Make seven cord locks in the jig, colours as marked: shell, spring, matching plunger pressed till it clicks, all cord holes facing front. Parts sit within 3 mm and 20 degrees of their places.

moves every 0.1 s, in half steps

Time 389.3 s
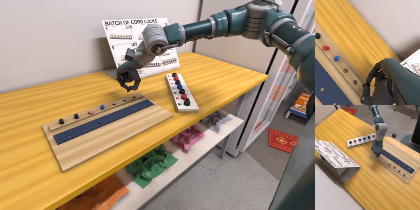C532 R472574400500600500417500555001t518534606i518556608m506544564r490541557l479541552e574508396

R528486506501538498500e506482496
R530488507501538498500m500501499r500502499e506482496
R531490505500538500500e503488497
R533492505500538500500
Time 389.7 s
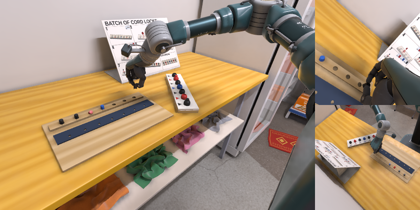C532 R479572402500600500436500577002t518534606i518556608m506545563r490543556l478542551e576505395

R534494508501538498500
R531496509501538498500
R529496508501538498500
R529498508501538498500
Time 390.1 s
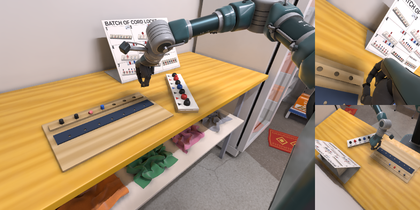C532 R486571404500600500461500592002t518534606i518556608m506545562r490543555l478542551e576503395

R532498507500538500500
R532498507500538500500
R532498507501538498500
R530498507501538498500
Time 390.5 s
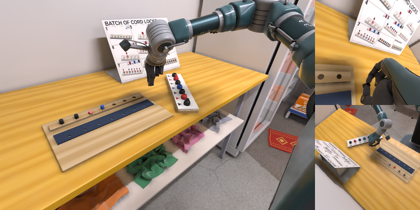C532 R493571406500600500489500599002t518534606i518556608m506545562r490543555l478542551e576503394

R531498505501538498500e495492498
R531498505500536500500
R531498505500536500500
R532498507501538498500
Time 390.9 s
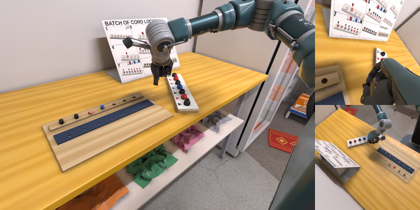C532 R500571408500600500518500598002t518534606i518556608m506545562r490543555l478542551e576502394

R531500509501538498500
R529500508501538498500
R533502505500538500500
R533502504500538500500
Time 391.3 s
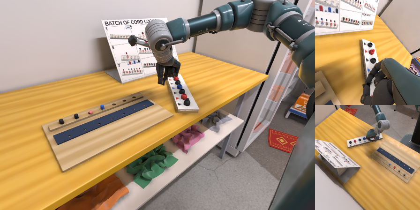C532 R507571410500600500545500589002t518534606i518556608m506545562r490543555l478542551e575502394

R533498505500538500500
R533496505501538498500
R533498505501538498500
R532500507500538500500
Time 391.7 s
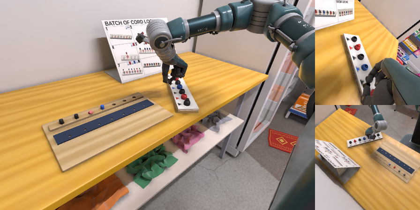C532 R514571412500600500569500572002t518534606i518556608m506545562r490543555l478542551e576503395

R534500508500538500500e506502501
R538498508501538498500
R542498508501536498500
R544500510500528500500
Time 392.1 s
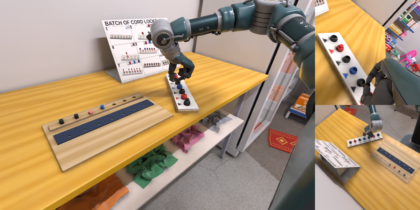C532 R523571414500600500586500551002t518534606i518556608m506545562r490543555l478542551e579504395

R540502509500516500500
R528500506
R513500501
hold
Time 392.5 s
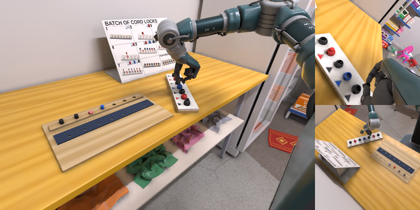C532 R528571416500600500588500547002t518534606i518556608m506545562r490543555l478542551e584505395

hold
R501508498499500497500
R501516498498500495500
R500524500497500492500
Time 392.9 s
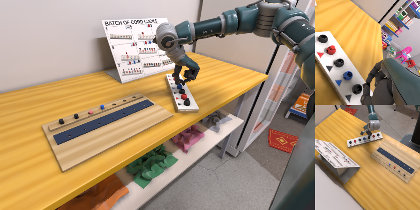C532 R528574416503600499588498547002t518534606i518556608m506545562r490543555l478542551e583506396

R500528500495500491500
R501522498
R500512496
Rt501505498i501493496
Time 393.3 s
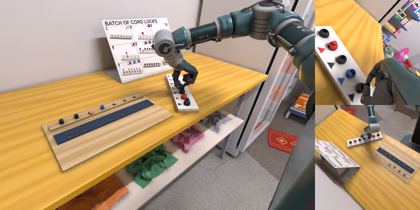C532 R528578416506600497588496547002t518534606i518556608m506545562r490543555l478542551e580508396

hold
hold
hold
R499498497
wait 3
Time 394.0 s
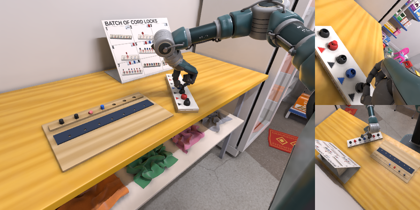C532 R528578416506600497588496547002t518534606i518556608m506545562r490543555l478542551e580508396

R499502497
R499506497
R499508497
R501510498
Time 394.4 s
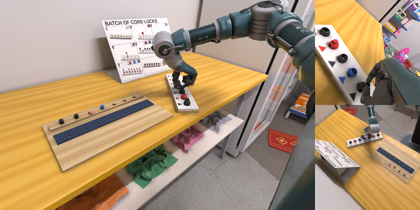C532 R527580416506600497588496547002t518534606i518556608m506545562r490543555l478542551e580509396

R501510498
R499510497
R500508496
R500506496
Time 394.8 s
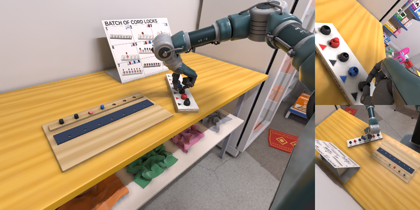C532 R527582416506600497588496547002t518534606i519556608m506545562r490543555l478542551e579510396

hold
R501498498
hold
R499500497
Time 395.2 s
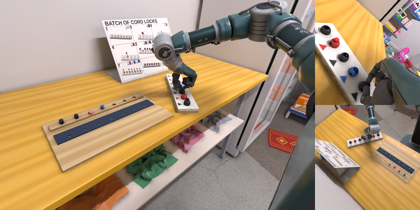C532 R527582416506600497588496547002t518534606i519556608m506545562r490543555l478542551e580510396

hold
hold
hold
Rt501505498i501494497
Rt501502499i501497499
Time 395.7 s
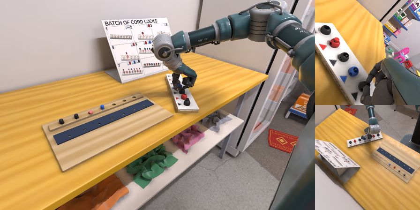C532 R527582416506600497588496547002t518534606i519556608m506545562r490543555l478542551e579510396

R499498497t500499500i500501500
hold
R501498498t500498500i500502500
Rt500497500i500502499
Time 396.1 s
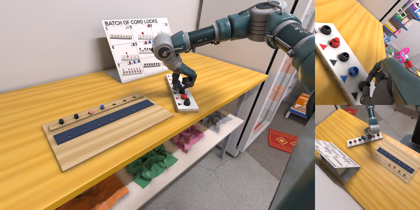C532 R527581416506600497588496547004t518533606i519558608m506545562r490543555l478542551e579510396

Rt500495502i499504500
Rt500495500i499506500m500499505r500498504l500500503
Rt499498500m500498507l500499503
Rm500499508r500498507l501498506
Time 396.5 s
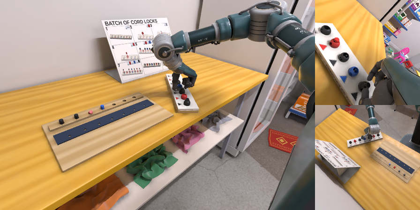C532 R527581416506600497588496547011t518528607i518564608m506544566r490542558l478541553e579510396

Rm500500506r500500504l500499503
Rt500501500m500500505r500500503
R500496496r500500502l500500502
R499486497r500500502
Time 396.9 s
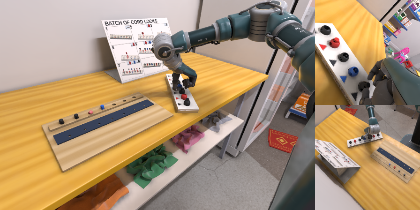C532 R527581416506600497588496547011t517529607i518565608m506543573r490541563l478540556e579509396

R499472497r500500502
R484462493500492500500r500500502l500500502
R462462483500484500500e472466490
R449472478500474500500r500499501e460462487
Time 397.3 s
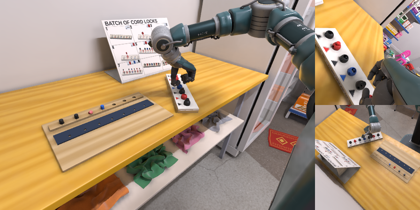C532 R523575415506600497585496552010t517529607i518565608m506543574r490541565l478540559e577505395

R446484474500468500500r500499501l501499501
R448494475499464502500
R448498475499464502500
R446496474499464502500
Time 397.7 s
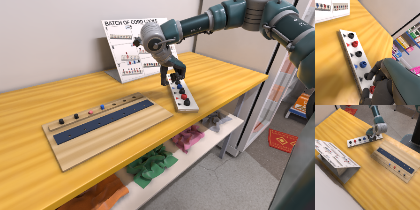C532 R512572410506600498569497572010t517529607i518565608m506543574r490540566l479539560e570501393

R446496474499462502500
R448496475499462502500
R449498476500464504500
R449498476498464504500
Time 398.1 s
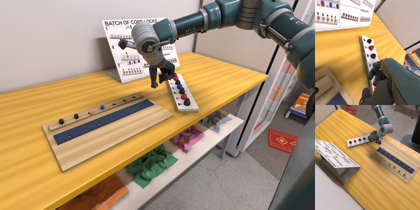C532 R500572405505600499546498589010t517529607i518565608m506543574r490540566l479539560e564500392

R448498475499464502500
R447498477501464503500
R447498477499464502500
R448498475499464502500
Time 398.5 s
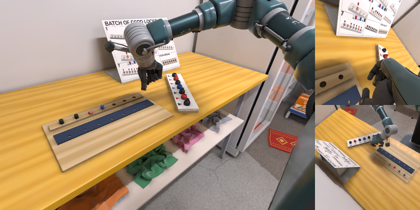C532 R488572400505600500520499598010t517529607i518565608m506543574r490540566l479539560e559500390

R448500473499462502500
R450500474499462502500
R451498477500464504500
R451500478498464504500
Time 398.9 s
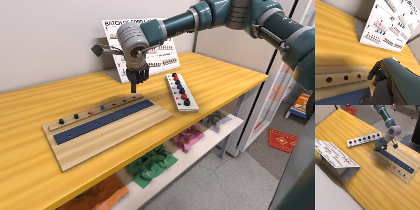C532 R477572395503600500492500600010t517529607i518565608m506543574r490540566l479539560e555501389

R448502479499464502500
R447502477499464502500
R448502473498464504500
R451504472500464504500
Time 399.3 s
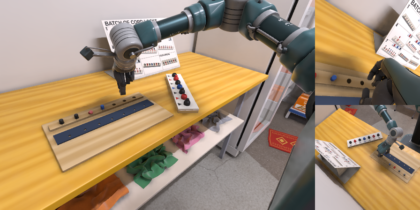C532 R465573390502600500465501594010t517529607i518565608m506543574r490540566l479539560e551502388

R450506469501462503500
R447514472499466502500
R443524475499470502500
R455532483499478502500
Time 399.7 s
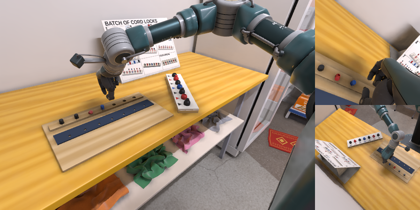C532 R454576385501600500442501582010t517529607i518565608m506543574r490540566l479539560e546506387

R476532490499490502500
R493524495
hold
hold
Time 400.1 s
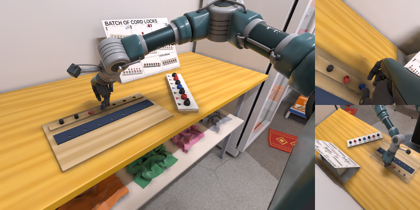C532 R450581384501600499439501579010t517529607i518565608m506543574r490540566l479539560e543509386

hold
R501508498502498501500t500499500i500501500
R499518497
R500520496500500500500
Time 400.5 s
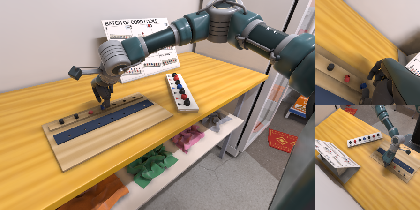C532 R450583384500600500438500578011t517528606i518566608m506543574r490540566l479539560e543510387

R502516496
hold
R501502498
hold
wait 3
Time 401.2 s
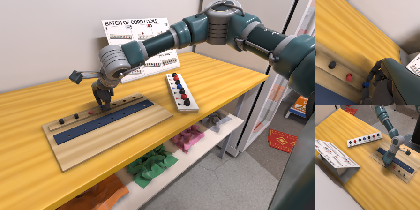C532 R450585384500600500438500579011t517528606i518566608m506543574r490540566l479539560e543511387

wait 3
Rt500505500i500495500
hold
Ri500495500
Rt500502500i501495500
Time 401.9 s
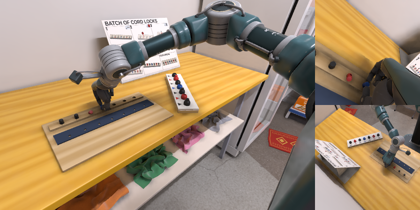C532 R450585384500600500438500579004t517533607i518561608m506543574r490540566l479539560e543511387

Ri501495500
Rt500501500i501495500
Ri500499500
R499500497t500501498i500498498r500500499l500500499
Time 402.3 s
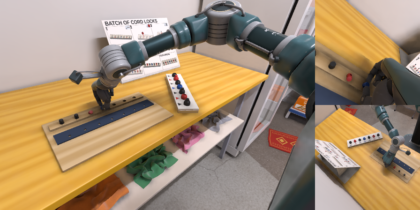C532 R450585384500600500438500579002t517533607i519558609m506543574r490540566l479539560e543511387

Rt501504497i501496497m500500497r500500497l500500498
Rt501505497i501495497l501500497
Rm500500497r500500497
Rt501505498i501494498m500500497r500500497l501501497
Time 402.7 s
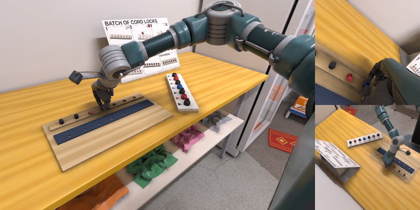C532 R450585384500600500438500579001t518534605i519557607m506543571r490540563l479539557e542511387

Rm500500497r500500497
Rm500500497r500500497l500500498
Rt500505498m500500497r500500497l500500498
R499490497
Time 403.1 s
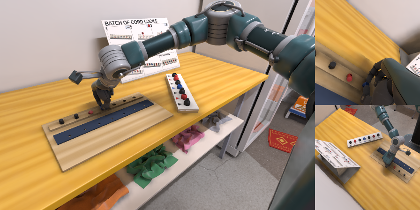C532 R450585384500600500438500579001t518534606i519556608m506543567r491540559l479539554e542511387

R498476499m500500497r500501497l500501498
R509458504500506500500
R527444512500516500500
R540446518500524500500m500501498r499501499l500501499
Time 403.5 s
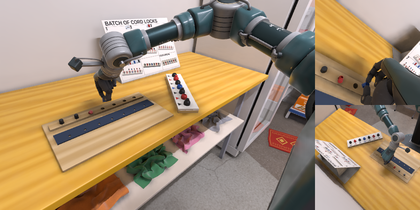C532 R454576386500600500445500583000t517534606i519556608m506543565r491541557l479540552e545507387

R545462522500532500500
R547480523501536498500
R550488526501536498500t501505498m500501499r500501499l500501499
R551492524500536500500
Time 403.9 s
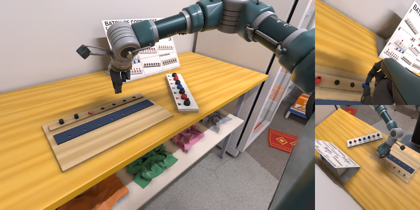C532 R465572392500600500468500595001t517534606i519556608m506545563r490542556l478542551e551503388

R551496524500538500500
R549498523501538498500
R552498527501536498500
R553500528501536498500e522492505
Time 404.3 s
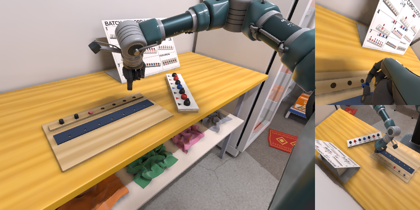C532 R476571398500600500496500600002t517534606i519556608m506545562r490542556l478542551e555502390

R552500527501536498500
R548500525500536500500
R548502525500538500500
R550502526501538498500
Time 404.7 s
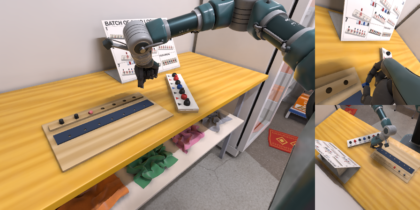C532 R487572404500600500524500597002t517534606i519556608m506545562r490542556l478542551e560502391

R550500526501536498500
R550498526501536498500
R551496529500536500500
R551496529500536500500
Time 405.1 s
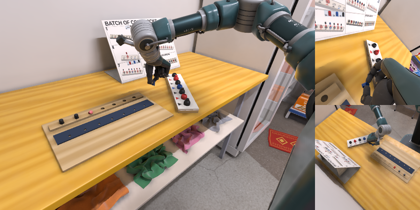C532 R498571411500600500550501587002t517534606i519556608m506545562r490542556l478542551e565503393

R552498527501536498500
R550498526501538498500
R550498526500538500500
R550500526500536500500
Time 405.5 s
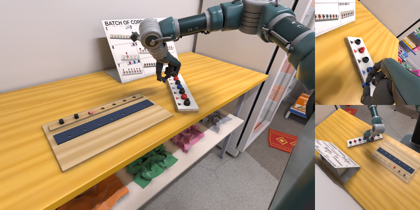C532 R509571417500600500572500569002t517534606i519556608m506545562r490542556l478542551e570504394

R550498526501536498500
R553498528501534498500
R561496531500532500500
R559498530500524500500
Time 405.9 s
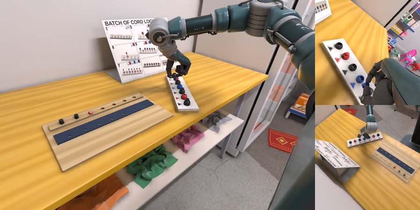C532 R521571424500600500587500549002t517534606i519556608m506545562r490542556l478542551e577506395

R547498523t502505498i500494496r500501500e532500501
R527500512e520496500
hold
R501498498
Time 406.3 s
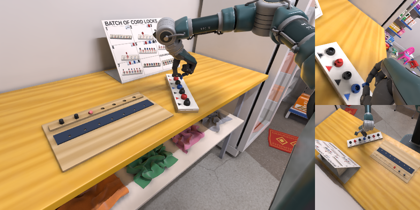C532 R526571427500600500588500547002t518534606i519556608m506545562r490543556l478542551e582505396

R501498498500502500500
R501498498
hold
R499504497
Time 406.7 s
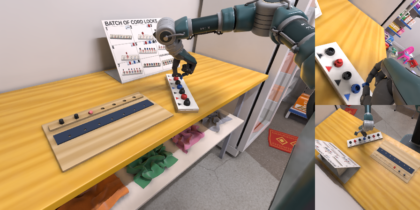C532 R526571427500600500589500547002t518534606i519556608m506545562r490543556l478542551e582505396

R498512499
R498520499500504500500
R499528497500506500500
R501526498
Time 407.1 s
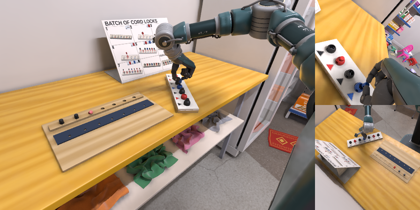C532 R526577427500600499590500544002t518534606i519556608m506545562r490543556l478542551e581508396

R501516498
R501506498
hold
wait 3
R502496496
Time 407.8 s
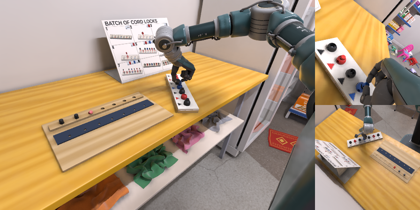C532 R526578427500600500590500544002t518534606i519556608m506545562r490543556l478542551e580509396

hold
hold
hold
R501502498
R499506497
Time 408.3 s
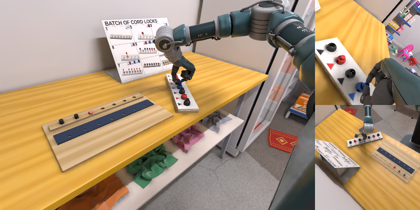C532 R526578427500600499590500544002t518534606i519556608m506545562r490543556l478542551e581509396

R499508497
R499508497
R499508497
R499512497
